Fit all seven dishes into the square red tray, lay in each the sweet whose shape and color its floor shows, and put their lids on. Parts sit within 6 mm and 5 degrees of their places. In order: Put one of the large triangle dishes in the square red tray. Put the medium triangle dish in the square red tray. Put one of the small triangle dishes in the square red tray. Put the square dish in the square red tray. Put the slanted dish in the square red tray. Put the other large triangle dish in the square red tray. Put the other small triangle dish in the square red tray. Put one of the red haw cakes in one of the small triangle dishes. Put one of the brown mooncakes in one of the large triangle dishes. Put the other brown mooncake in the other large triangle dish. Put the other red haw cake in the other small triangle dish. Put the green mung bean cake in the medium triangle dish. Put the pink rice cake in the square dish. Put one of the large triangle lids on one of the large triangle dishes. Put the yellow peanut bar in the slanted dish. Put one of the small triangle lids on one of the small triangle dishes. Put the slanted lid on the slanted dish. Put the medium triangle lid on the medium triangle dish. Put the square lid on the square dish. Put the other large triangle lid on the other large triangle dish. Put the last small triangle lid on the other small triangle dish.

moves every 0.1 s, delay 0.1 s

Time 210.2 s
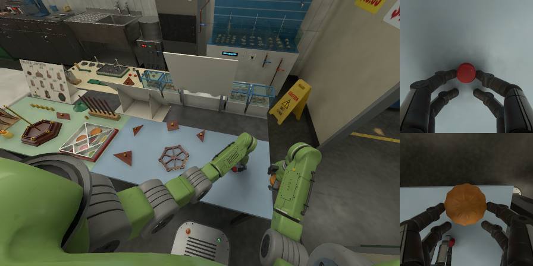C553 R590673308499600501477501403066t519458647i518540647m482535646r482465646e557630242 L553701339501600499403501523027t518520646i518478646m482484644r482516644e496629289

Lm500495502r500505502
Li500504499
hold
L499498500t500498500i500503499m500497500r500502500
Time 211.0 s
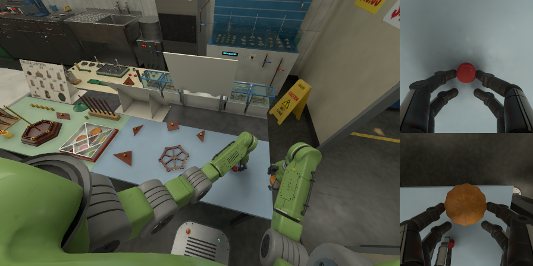C553 R590673308499600501477501403066t519458647i518540647m482535646r482465646e557630242 L553698339501600499403501523029t518522647i518477646m482478645r482522646e496628289

L496479499i500506499m500503500r500496500
L493479497t500495498i500507498m500504499r500495499
L489482493i500508498m500504499
L482485490t500495499i500506499m500502500r500499500
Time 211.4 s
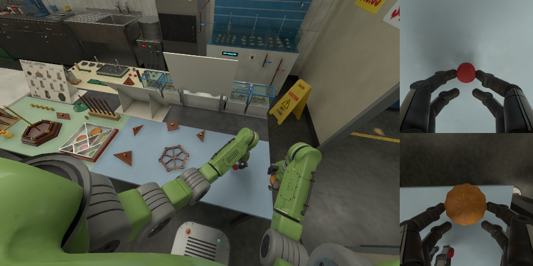C553 R590673308499600501477501403066t519458647i518540647m482535646r482465646e557630242 L551690338501600500403501523027t518521646i518477646m482481645r482518645e493629287

L474487487t500497500i500505499m500499501r500501501
L467489484i500504499m500497501r500502501
L462490481t500498499i500504499r500503500
L460491480t500498499i500503499m500497500
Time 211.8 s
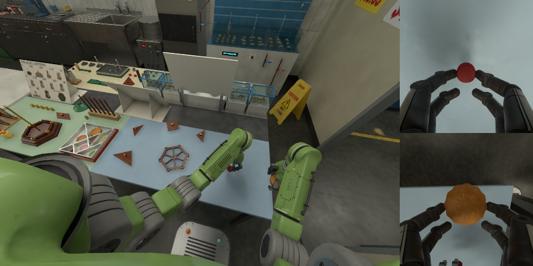C553 R590673308499600501477501403066t519458647i518540647m482535646r482465646e557630242 L538685332502600500403502523028t518521647i518477647m482480646r482519646e483634280

L460492480r500502500
L461492480
L461492480i500502500m500499501r500501501
L460492480
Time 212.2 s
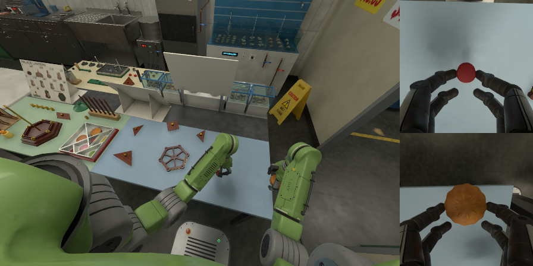C553 R590673308499600501477501403066t519458647i518540647m482535646r482465646e558630242 L522681324502600500403502523028t518521647i518477647m482478646r482521646e471638270

L460492480i500503499
L460492481i500503499
L460492480
L463492481
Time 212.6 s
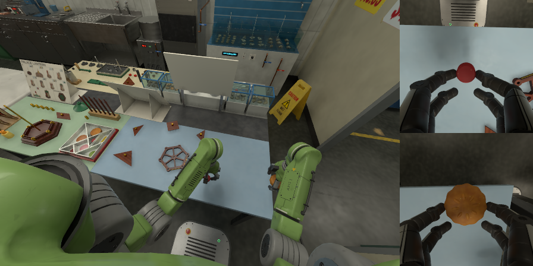C553 R590673308499600501477501403066t519458647i518540647m482535646r482465646e558630242 L506677316502600500403502523028t518521647i518477647m482478647r482522647e460637259

L467493483t500499500
L474495486r500501500
R500499500 L481496490
L489498494m500499500
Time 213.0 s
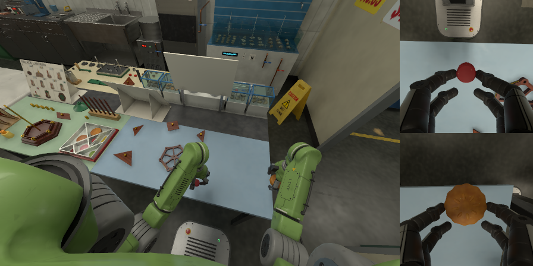C553 R590673308499600501477501403066t519458647i518540647m482535646r482465646e558630243 L495675310502600500403502523029t518522647i518477647m482478647r482522647e454636251

L495499497
hold
hold
Li500502500
hold
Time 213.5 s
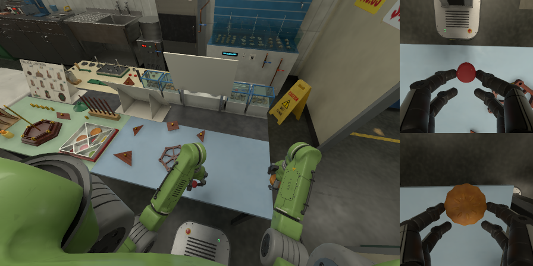C553 R590673308499600501477501403066t519458647i518540647m482535646r482465646e558630243 L494675310501600499403501523029t518522647i518477647m482477647r482522647e453635250

hold
L500500499
hold
hold
hold
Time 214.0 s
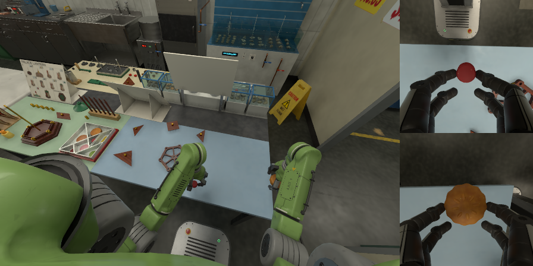C553 R590673308499600501477501403066t519458647i518540647m482535646r482465646e558630243 L494675310501600499403501523029t518522647i518477647m482477647r482522647e453635251

B500501500
B500504500
B501509500
B501515500
B501520500
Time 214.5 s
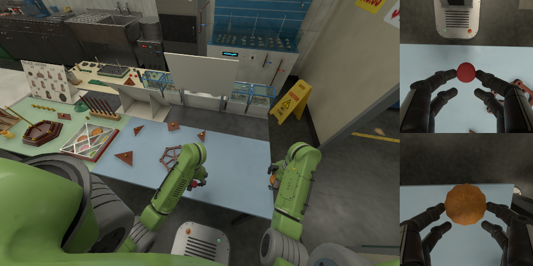C553 R589673308499600501477501403066t519458647i518540647m482535646r482465646e556630243 L494675310501600500403501523029t518522647i518477647m482477647r482522647e452635251

B501524500
L497500499 B502528500
B502533500
B502538499
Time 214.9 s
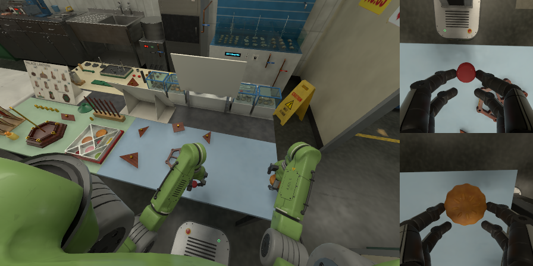C553 R590673308499600501477501403066t519458647i518540647m482535646r482465646e557630243 L494675310501600499403501523029t518522647i518477647m482477647r482522647e453635251

B503542499
B503546500
B503550500
B503553500
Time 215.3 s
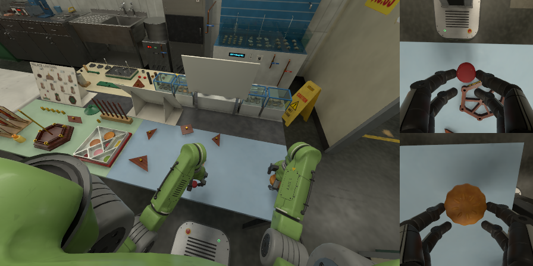C553 R589673308499600501477501403066t519458647i518540647m482535646r482465646e557630243 L494675310501600499403501523029t518522647i518477647m482477647r482522647e452635250

B504556500
B504560500
B504562499
B504564499
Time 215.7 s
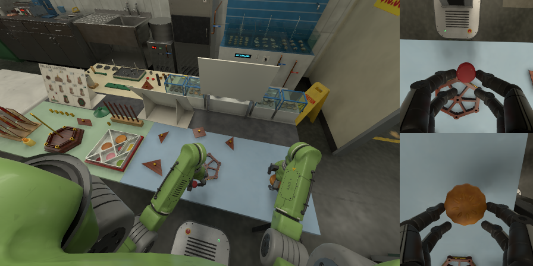C553 R590673308499600501477501403066t519458647i518540647m482535646r482465646e557630243 L494675310501600499403501523029t518522647i518477647m482477647r482522647e453635251

B504567500
B504569500
B504570499
B505570499
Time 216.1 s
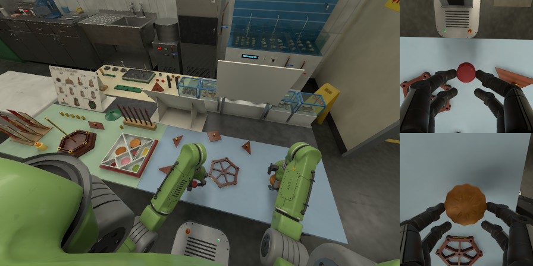C553 R590673308499600501477501403066t519458647i518540647m482535646r482465646e558630243 L494675310501600499403501523029t518522647i518477647m482477647r482522647e453635250

B505571500
B504572500
B504572500
B505572499
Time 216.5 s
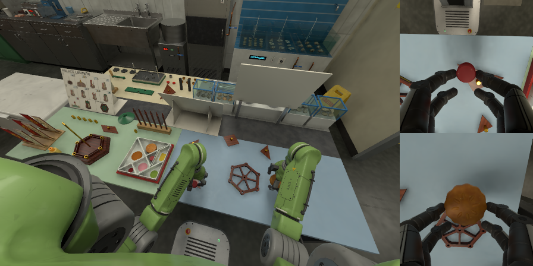C553 R590673308499600501477501403066t519458647i518540647m482535646r482465646e561629241 L494675310501600499403501523029t518522647i518477647m482477647r482522647e457635249

B505571499
B504570499
B504568500
B504567500
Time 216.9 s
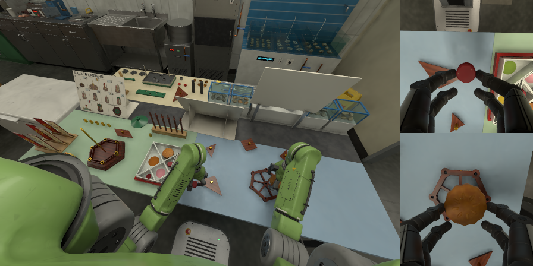C553 R590673308499600501477501403066t519458647i518540647m482535646r482465646e562629241 L494675310501600499403501523029t518522647i518477647m482477647r482522647e457635249

B504565500
B504563500
B504560500
B503557499
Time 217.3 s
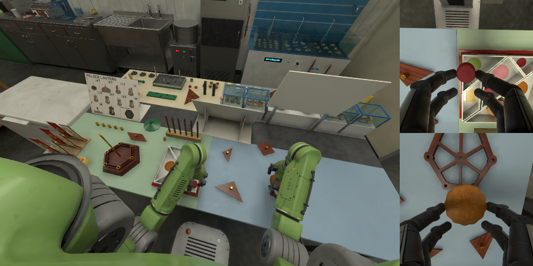C553 R590673308499600501477501403066t519458647i518540647m482535646r482465646e561630242 L494675310501600499403501523029t518522647i518477647m482477647r482522647e457635249

B503554499
B503550500
B503547500
B503542500
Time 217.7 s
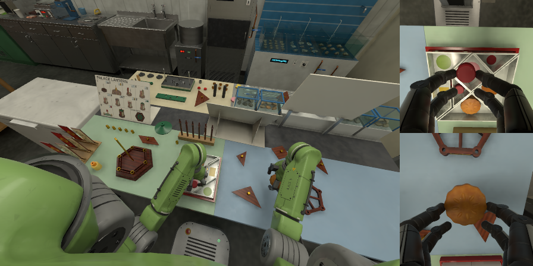C553 R590673308499600501477501403066t519458647i518540647m482535646r482465646e558629243 L494675310501600499403501523029t518522647i518477647m482477647r482522647e454635250

B503538500
B502534500
B502530499
B501525499
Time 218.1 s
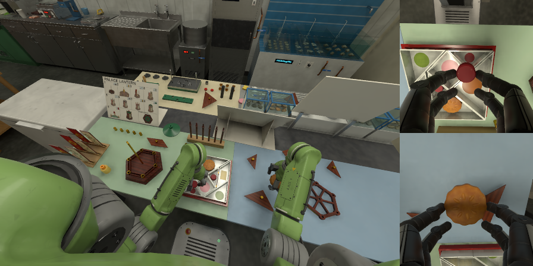C553 R590673308499600501477501403066t519458647i518540647m482535646r482465646e558629242 L494675309501600499403501523029t518522647i518477647m482477647r482522647e454635250

B501520500
B501515500
B501510500
B500505500
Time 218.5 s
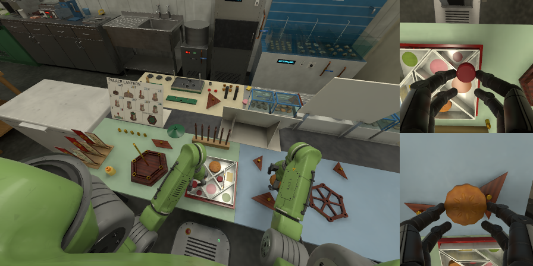C553 R590673308499600501477501403066t519458647i518540647m482535646r482465646e559630243 L495675310501600499403501523029t518522647i518477647m482477647r482522647e454635250

hold
hold
hold
hold
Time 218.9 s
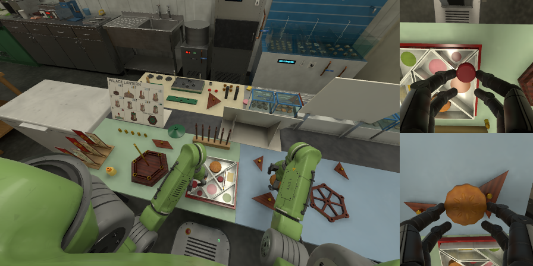C553 R590673308499600501477501403066t519458647i518540647m482535646r482465646e557630243 L494675310501600499403501523029t518522647i518477647m482477647r482522647e453635250

hold
L499500499
L501504497
L505508495
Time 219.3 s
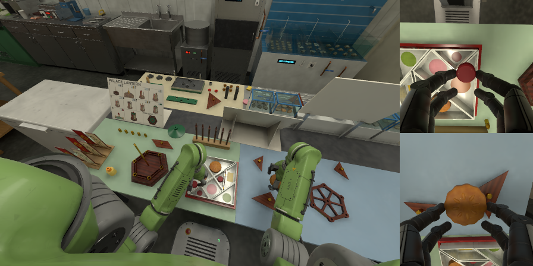C553 R590673308499600501477501403066t519458647i518540647m482535646r482465646e558630243 L495676309501600499403501523029t518522647i518477647m482477647r482522647e453636250

L510515493500499500500e498504499
L513520491
L512521492
L508518494
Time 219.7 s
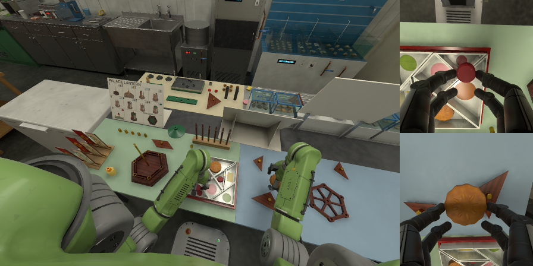C553 R590673308499600501477501403066t519458647i518540647m482535646r482465646e558630243 L499683307500600499403501523029t518522647i518477647m482477647r482522647e452639250

L503517496
L500515498
L499511499
L499507499
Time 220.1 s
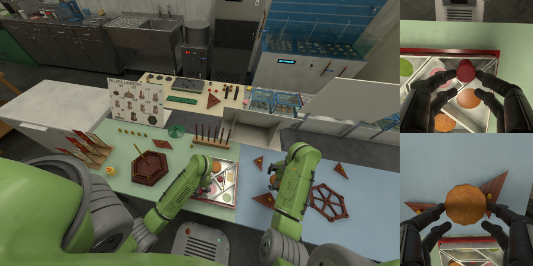C553 R590673308499600501477501403066t519458647i518540647m482535646r482465646e558630243 L500690306501600499403501523029t518522647i518477647m482477647r482522647e452641250

hold
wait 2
L500499499
L501499499
hold
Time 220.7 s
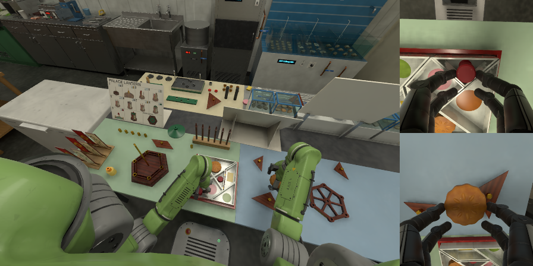C553 R590673308499600501477501403066t519458647i518540647m482535646r482465646e558630243 L500690306501600499403501523029t518522647i518477647m482477647r482522647e452641250

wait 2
Lt500499500i500501500
Lt500499500i500501500
Lt500501500i500499500m500499500r500501500
Lt500502500i500498500m500498500r500502500
